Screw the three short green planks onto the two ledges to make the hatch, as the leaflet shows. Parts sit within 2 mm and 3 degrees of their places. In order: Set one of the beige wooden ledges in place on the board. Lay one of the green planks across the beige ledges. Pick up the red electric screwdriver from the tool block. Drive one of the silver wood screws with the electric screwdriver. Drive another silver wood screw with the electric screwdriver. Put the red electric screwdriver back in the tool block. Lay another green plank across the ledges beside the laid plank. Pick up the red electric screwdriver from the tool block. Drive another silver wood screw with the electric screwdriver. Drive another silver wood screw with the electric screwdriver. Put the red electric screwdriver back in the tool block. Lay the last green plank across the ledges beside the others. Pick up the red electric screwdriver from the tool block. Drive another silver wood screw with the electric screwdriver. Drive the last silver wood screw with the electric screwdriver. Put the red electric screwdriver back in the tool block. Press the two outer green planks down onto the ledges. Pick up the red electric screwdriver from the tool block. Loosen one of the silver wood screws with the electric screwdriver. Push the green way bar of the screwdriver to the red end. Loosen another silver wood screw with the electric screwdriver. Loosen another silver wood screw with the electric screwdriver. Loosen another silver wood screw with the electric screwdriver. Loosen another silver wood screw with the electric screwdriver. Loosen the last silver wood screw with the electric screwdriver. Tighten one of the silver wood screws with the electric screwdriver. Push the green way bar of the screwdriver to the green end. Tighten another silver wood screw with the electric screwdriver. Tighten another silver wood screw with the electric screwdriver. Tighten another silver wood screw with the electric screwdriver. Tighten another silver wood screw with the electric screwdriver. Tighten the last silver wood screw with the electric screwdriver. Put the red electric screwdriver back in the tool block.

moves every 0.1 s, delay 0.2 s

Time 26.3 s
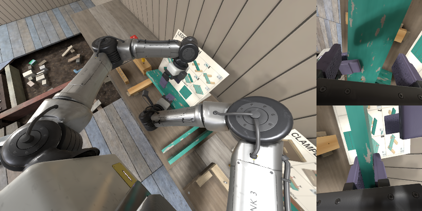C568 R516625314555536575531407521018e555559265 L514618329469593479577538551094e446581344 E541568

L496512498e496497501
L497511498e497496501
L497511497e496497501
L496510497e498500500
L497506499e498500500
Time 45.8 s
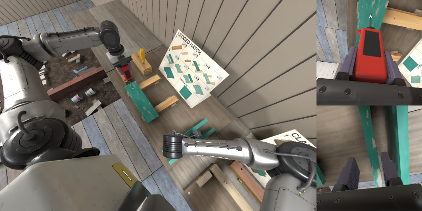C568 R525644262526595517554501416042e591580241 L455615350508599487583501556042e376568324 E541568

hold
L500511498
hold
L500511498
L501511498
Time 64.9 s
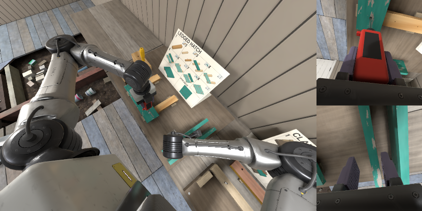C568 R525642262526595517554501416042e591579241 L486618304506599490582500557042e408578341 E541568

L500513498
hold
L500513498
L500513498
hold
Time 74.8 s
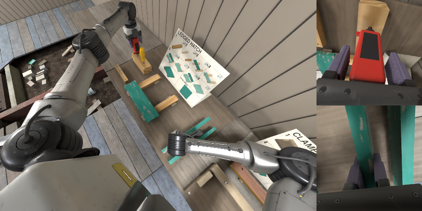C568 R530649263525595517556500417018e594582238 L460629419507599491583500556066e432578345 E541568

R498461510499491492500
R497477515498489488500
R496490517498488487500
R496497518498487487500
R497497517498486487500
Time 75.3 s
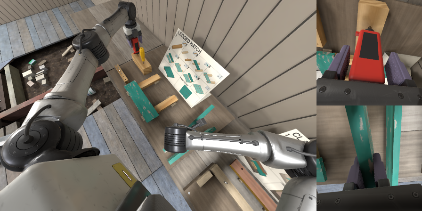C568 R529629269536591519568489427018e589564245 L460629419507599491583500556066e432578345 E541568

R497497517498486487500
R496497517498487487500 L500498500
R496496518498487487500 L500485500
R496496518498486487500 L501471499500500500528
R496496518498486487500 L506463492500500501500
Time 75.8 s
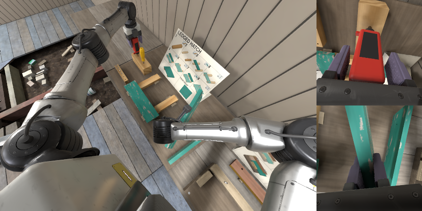C568 R527628278550583526578470445018e579559253 L460628418506599491583500556066e432578345 E541568

R496497518498487487500 L512464481499500503500e478485499
R495497517498487487500 L519478468498500504500
R495497517498487487500 L525493458498500505500
R496496517498487487500 L528501454498501506500
R496496517498486487500 L528502454497501505500
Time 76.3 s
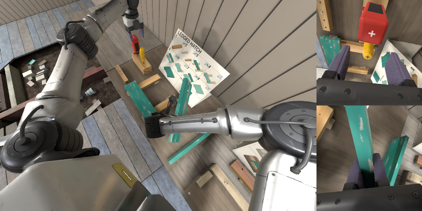C568 R524627287561570537579448469018e567553259 L466612408502599490583504556066e422571345 E541568

R495496518499486487500 L528502454497500505500
R495496518498487487500 L529501454498500506500e502501500
R495496518498487487500e487501505 L529501453497500506500e507500501
R495496518498487487500e492507504 L529501454497500505500e511502502
R495497518498487488500e495510503 L529502454497501505500
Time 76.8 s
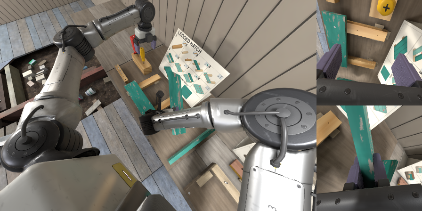C568 R522625298565555552568427493018e554548264 L483613381490598486582516555094e419574344 E541568

R494497518499486488500e495507503 L529501453497501506500e518499503
R494497517499486487500e497508503 L529501453498500506500e520492504
R494497518498487487500e500511502 L529501454498500505500e522487503
R494497518498487488500e501510501 L529501455497500505500e527490502
R495497516499488489500e501507501 L529501454497500506500e531489503
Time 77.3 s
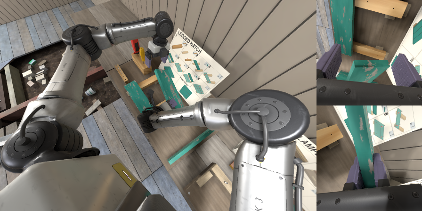C568 R518624308562543566547413513018e552553265 L499613356479596483580527554094e428571346 E541568

R496498512499491491500e501504500 L528501455498500506500e533493499
R497498508499493494500e500502500 L526500458498501505500e532492498
R498498505500496497500e501502500 L520500467498501504500e526488498
Re501501500 L514500478499500503500e519490497
L507500490e509497499
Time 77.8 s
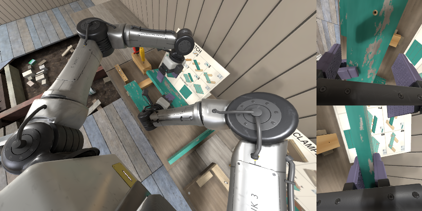C568 R516623314556536575531407522018e553555265 L513614333470593480577537552094e445566346 E541568

hold
L500500500
hold
R500499500502500500500
L500500500
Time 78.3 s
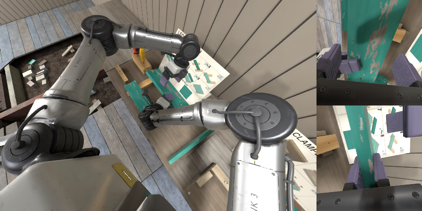C568 R516623314556536575531407522018e553556265 L514614331469593479577538552094e448565346 E541568

R500500500 L498505498
L495515496499500500500
L493519495
L494516496
L496512497
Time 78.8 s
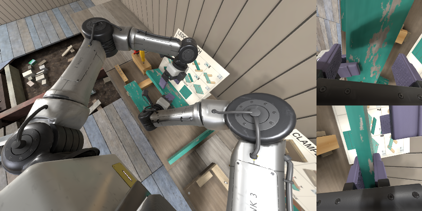C568 R516623314556535575531407521018e553556265 L513619329469592478577538551094e446568346 E541568

L497512497
L496512497
L496511498
L497508499
hold
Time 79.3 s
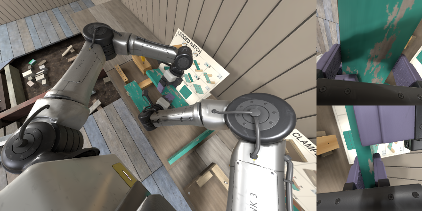C568 R516623314556535575531407521018e553556265 L511626327469592478577538551094e445571346 E541568

L500501500
L500500500500500500487
R500499500
hold
hold
hold
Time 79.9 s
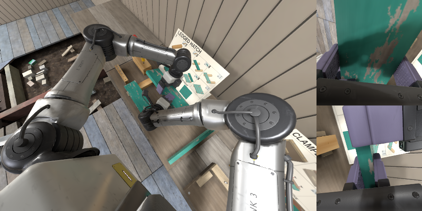C568 R516623314556535575531407521018e553556265 L510627327469592478577538551093e444572346 E541568

hold
hold
hold
R500500500500500500518
hold
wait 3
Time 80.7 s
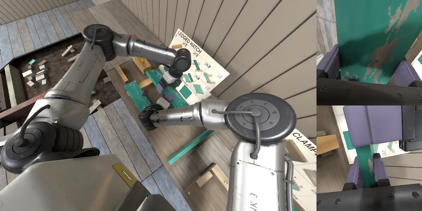C568 R516623314556535575531407521023e553556265 L510627327469592478577538551090e444572346 E541568

hold
R495497494e501506500
R487492484e503509500
R485491474500502502506e502512500
R488493469501507506500
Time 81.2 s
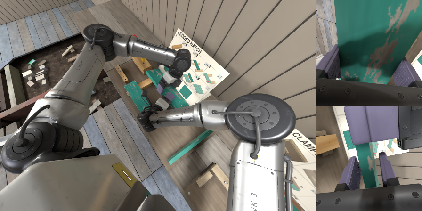C568 R514622311556535575531407521036e553558265 L510627327469592478577538551090e444572346 E541568

R496499470502511509500 L496500507500500499500
R504504475502513511500 L488502519501500498500
R509508480502513513500e512513496 L479512526503499496500
R510509481503514513500e509505497 L474524526505499491500
R510508480503514513500e507501498 L472534522508500488500
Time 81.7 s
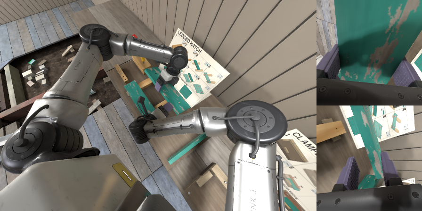C568 R512621297561543566548413512042e556564265 L507628332471593480578536552090e441572346 E541568

R509509479502514513500e508501497 L473540518509500486500
R510509480502514513500e510503496 L477540515509500485500
R510509481502514512500e512505496 L480538513508500487500e464512492
R510508481502514512500e511499495 L485534509506500491500e477508494
R509509481502514513500e509492496 L492530505504500495500
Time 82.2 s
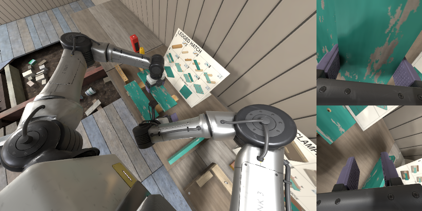C568 R518625286565556552568427493042e561565263 L493648343494600494583508556090e419578344 E541568

R510509480503514513500e507489496 L498526502
R510508480503514512500e508486496 L500523500500500499500
R509508481502514513500e508485495 L500516500
R508508481502514513500e510485494 L500506500
R508508481502514513500e514492492
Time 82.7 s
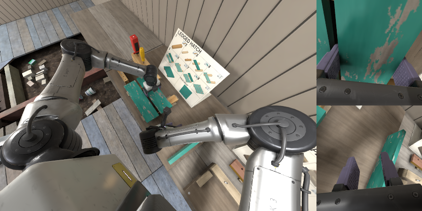C568 R523631274561571537579449468042e567560260 L489664345500600499583500556090e415584342 E541568

R508509481502513513500e520503489
R509509481502513513500
R509509481502514512500
R508508481502514513500
R508508481503514513500
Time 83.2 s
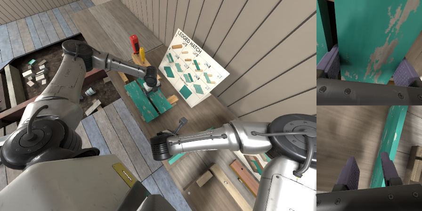C568 R528636263550583525578470445042e579562253 L489665345501600499583500556090e415584342 E541568

R508508481503514513500
R508508481502513512500
R507508482502513512500
R507508483502513512500e526519470
R506507485502511511500e524521469
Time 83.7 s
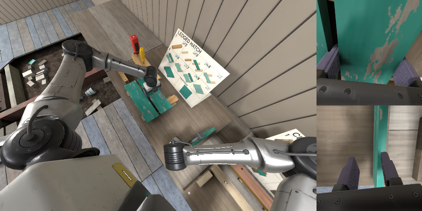C568 R532640253534592519566491425042e593570240 L489665345501600499583500556090e415584342 E541568

R505505488502508508500
R502503493501505505500
R501501498
hold
hold
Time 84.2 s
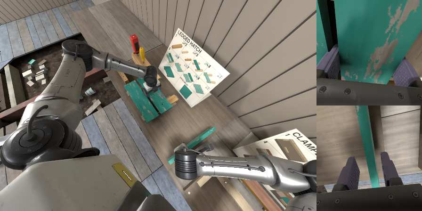C568 R534642248524596517556501417042e601576230 L489664345501600499583500556090e415584342 E541568

hold
hold
hold
L500498500
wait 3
L500500501
L501502502
L501502501
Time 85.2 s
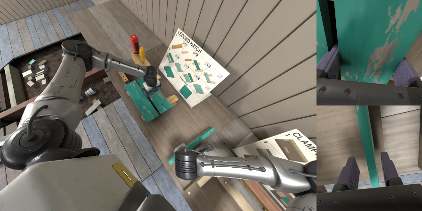C568 R534642248524596517556500417042e601576230 L489664345501600499583500556090e415584342 E541568

L500501500500500500510
L500501500
hold
hold
L500500500500500500500
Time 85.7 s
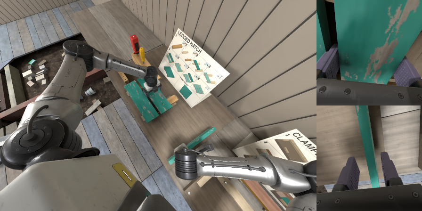C568 R534642248524596517556500417042e601576230 L489665345500600499583500556094e415585342 E541568

L501498498498500503500
L503495496496500507500
L505492495494500509500
L505492494493500509500
L503493495495500508500
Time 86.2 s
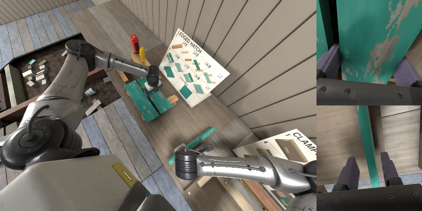C568 R534642248524596517556500417042e601576230 L490664344493600495583508556094e418585342 E541568

L501495496497500506500
L499498496498500503500
L497500497
L495500497
L494501496
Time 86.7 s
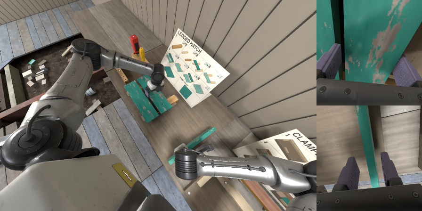C568 R534642248524596517556500417042e601576230 L491661341483598488581521555094e423584343 E541568

L495501496
L495500497
hold
hold
hold
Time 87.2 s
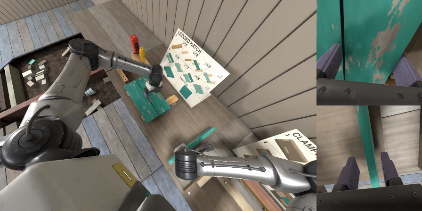C568 R534642248524596517556500417042e601576230 L489661340483598488581521555094e421584343 E541568

hold
L499500499
hold
L499500499
hold
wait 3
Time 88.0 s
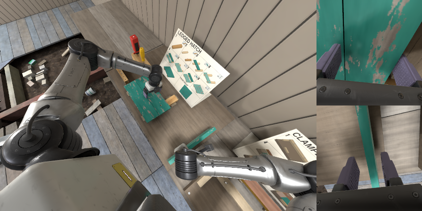C568 R534642248524596517556500417042e601576230 L488661340483598488581521555094e421584343 E541568

L499501499
L499502499
hold
hold
hold
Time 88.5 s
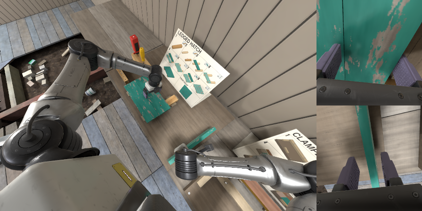C568 R534642248524596517556500417042e601576230 L488661339483598488581521555094e421584343 E541568

L501492500
L502482502
L499469506502500499500
L495460511504500498500e485477501
L488458519507501496500
L484459526510501493500
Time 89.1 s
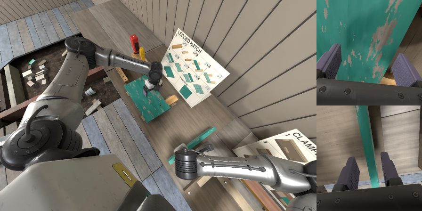C568 R534642248524596517556500417042e601576230 L488651341484598490581519555094e417578343 E541568

L481460529511500492500
L481461530511500493500
L482462532511501493500
L482463534510501493472
L482468537507500494500
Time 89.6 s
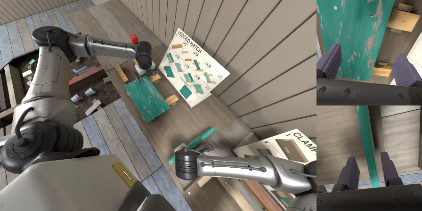C568 R534642248524596517556501417042e601576230 L480631354496600507583500556094e402570340 E541568

L483473541504500495500
L484479544501500496500e493493498
L485484547497500497500e501494500
L487490548494500498500e511497505
L489496549492500499500e521498509
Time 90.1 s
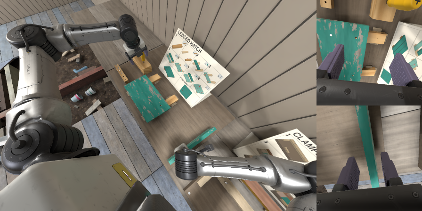C568 R534642248524596517556501417042e601576230 L469614378507598517582485555075e392565335 E541568

L490499549490501500500
L490500548490501501500
L491501544491500500500
L493501538492500500500
L494501532493500501500
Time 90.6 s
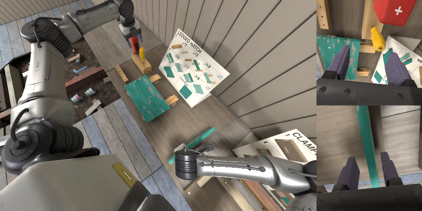C568 R534642248524596517556500417042e601576230 L462612404508600499583493556066e409565342 E541568

L496501527494500501500
L497501518496500501500
L499501507
hold
hold
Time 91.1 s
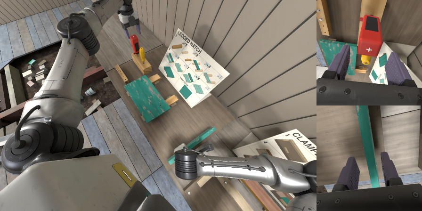C568 R535642248524596517556500417042e601576230 L459612418509599488583499556066e430566346 E541568

hold
hold
hold
L501500501
hold
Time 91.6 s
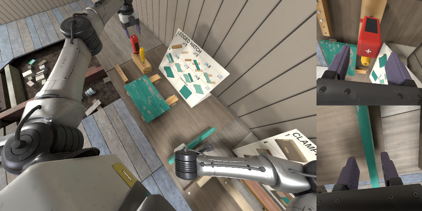C568 R534642248524596517556500417042e601576230 L459612418508599488583500556066e430566346 E541568

hold
hold
hold
L499510498501500499500
L498521497501500498500
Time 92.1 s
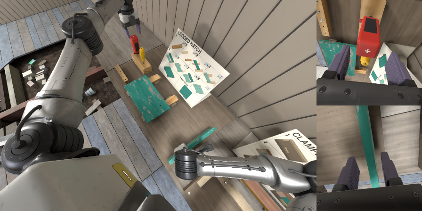C568 R534642248524596517556500417042e601576230 L460612418508599488583500556066e431566346 E541568

L497527498
L500527500
L501523501
L501517500
L499509500
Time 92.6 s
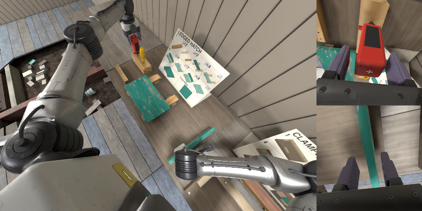C568 R534642248524596517556500417042e601576230 L459625418510599489583498556066e429572346 E541568

hold
hold
L501500500501500500465
L500500500
hold
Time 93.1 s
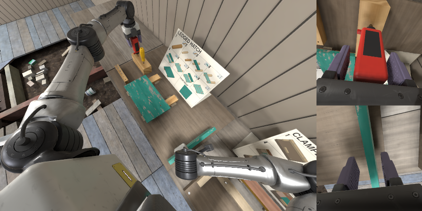C568 R534642248524596517556500417042e601576230 L459627418510599490583498556066e429574346 E541568

hold
hold
hold
hold
hold
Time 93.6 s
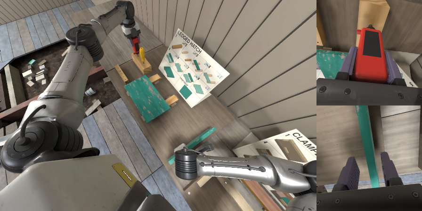C568 R534642248524596517556500417042e601576230 L459627418510599490583497556042e428574345 E541568

hold
hold
L500487500
L500472500
L499459500e495478502
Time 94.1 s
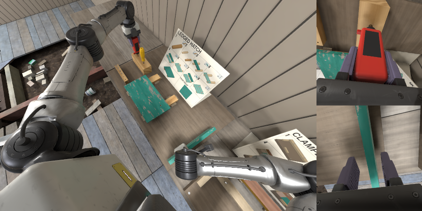C568 R534642248524596517556500417042e601576230 L459626418510599490583498556042e428573346 E541568

Re500500500 L497454498e492476500
L488464487e467482497
L478481474499500500500e446491489
L471494465499500500500
L469503461
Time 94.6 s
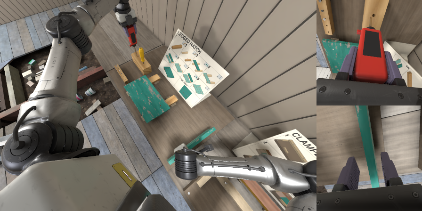C568 R535642248524596517556500417042e601577230 L454608412509599490583498556042e413563343 E541568

L469505460499500500500
L468506460
L469506462499500501500
L471505465
L478503472
